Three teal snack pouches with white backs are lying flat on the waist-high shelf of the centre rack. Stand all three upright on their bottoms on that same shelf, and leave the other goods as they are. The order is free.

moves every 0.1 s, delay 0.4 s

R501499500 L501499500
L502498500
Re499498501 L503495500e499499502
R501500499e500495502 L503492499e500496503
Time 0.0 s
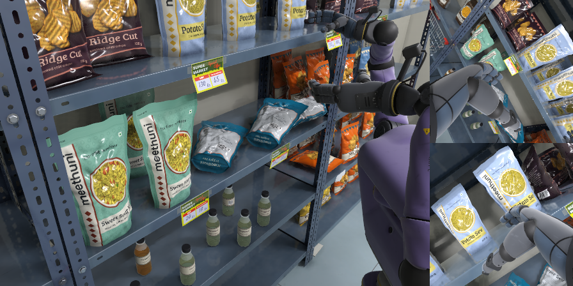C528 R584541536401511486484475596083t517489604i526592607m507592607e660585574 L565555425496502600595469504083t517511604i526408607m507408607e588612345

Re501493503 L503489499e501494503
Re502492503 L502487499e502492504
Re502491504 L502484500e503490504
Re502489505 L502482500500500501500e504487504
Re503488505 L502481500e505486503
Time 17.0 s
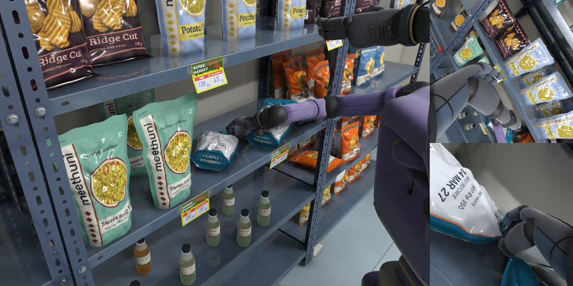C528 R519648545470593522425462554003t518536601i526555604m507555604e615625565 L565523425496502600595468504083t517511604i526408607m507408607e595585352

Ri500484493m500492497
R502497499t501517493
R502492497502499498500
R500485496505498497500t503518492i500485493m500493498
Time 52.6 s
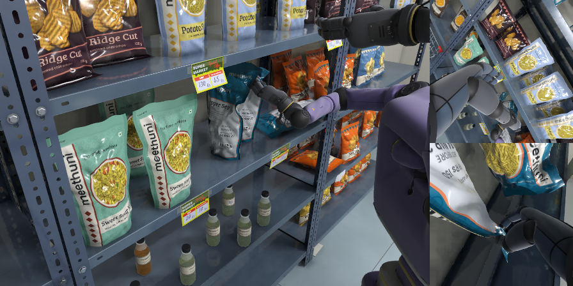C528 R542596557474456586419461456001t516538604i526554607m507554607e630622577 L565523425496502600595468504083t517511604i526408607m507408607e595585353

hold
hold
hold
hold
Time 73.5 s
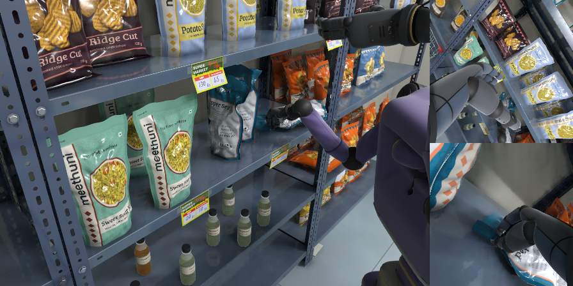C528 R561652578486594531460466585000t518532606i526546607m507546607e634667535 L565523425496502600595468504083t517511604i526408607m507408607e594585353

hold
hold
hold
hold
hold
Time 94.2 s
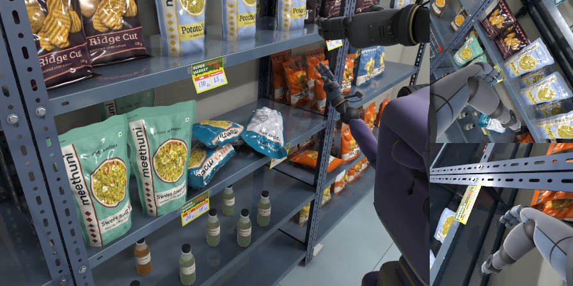C528 R607597583426433497513482598083t517489604i526592607m507592607e671677517 L565523425496502600595468504083t517511604i526408607m507408607e594585353

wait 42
R489506487508500493500t500504502i500498500m500498500
R477513475516500486500t500518502i500488500m500488500
R475516471520501484500
R478516471521502485500t500512501i500489500m500489500
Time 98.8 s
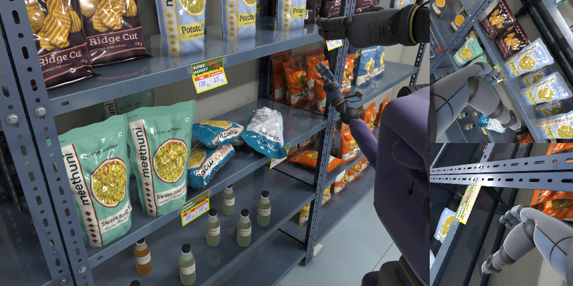C528 R607597583426433497513482598083t517489604i526592607m507592607e670677517 L565523425496502600595468504083t517511604i526408607m507408607e594585353

R479516472521502485500t500505500i500490500m500490500
R481517473521502485500t500503499i500496500m500496500
R483517473521503485500t500500498i500496500m500496500
R485517473521503485500t500495499i500497499
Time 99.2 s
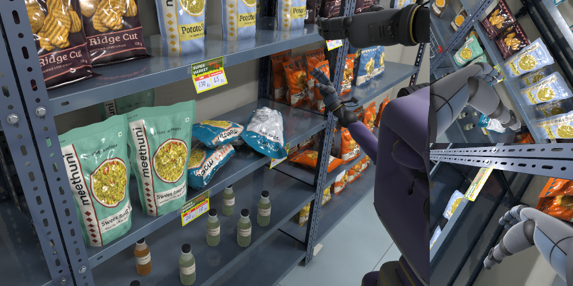C528 R598602574416447486509462592068t517499606i526583607m507583607e680675522 L565523425496502600595468504083t517511604i526408607m507408607e594585353

R487517473521503486500t500505500i500489499m500493499
R488518474522503486500t500502500i500498500m500499500
R488518473522503486500t500513499i500493499m500497500
R489519472522503487500t500499499i500501500m500502500
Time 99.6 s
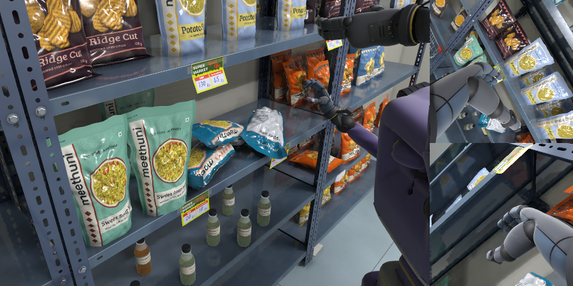C528 R589610562406474477500434575053t517507606i526576607m507576607e688672529 L565523425496502600595468504083t517511604i526408607m507408607e594585353

R490519472522503487500t500498500i500502500m500502500
R491520471522503486500t500495500
R491522468521502486500e499491520
R490523466521501487500e493492523
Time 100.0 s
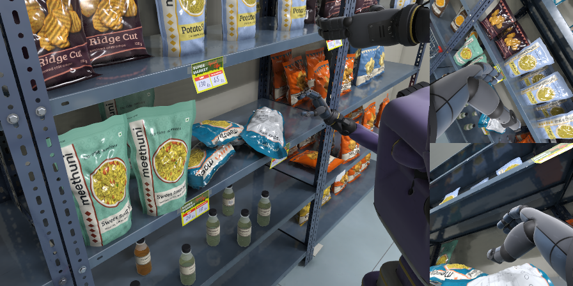C528 R582619551402503478486415551046t517509606i526571607m507571607e693668536 L565523425496502600595468504083t517511604i526408607m507408607e594585353

R488523465521500487500e485494524
R488522466519500488500e479496522
R493514478511500492500e484497514
R499504492e493498506
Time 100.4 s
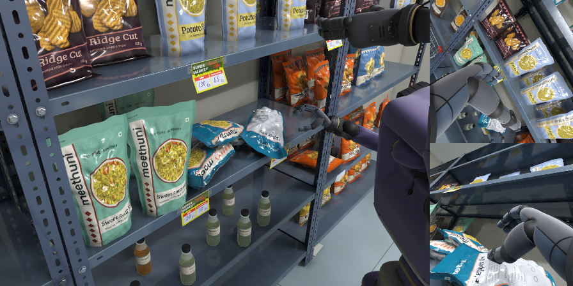C528 R577630538405529488469408522049t517508606i526572607m507572607e695665543 L565523425496502600595468504083t517511604i526408607m507408607e594585353

Re498499503
R502498500500499500500
hold
R501499500
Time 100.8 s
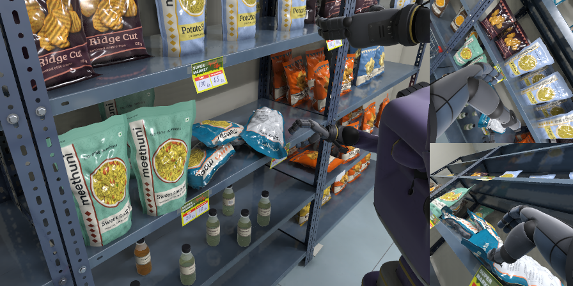C528 R572639525411547498453411499049t517508606i526573607m507573607e689663550 L565523425496502600595468504083t517511604i526408607m507408607e594585353

R499501501
R491511506
R481520510
R474520507
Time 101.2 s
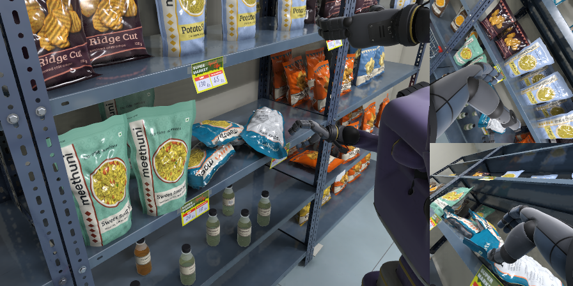C528 R572639525412547498453412499049t517508606i526573607m507573607e688662551 L565523425496502600595468504083t517511604i526408607m507408607e594585353

R472514502
R474508500
R479503499
R488500499
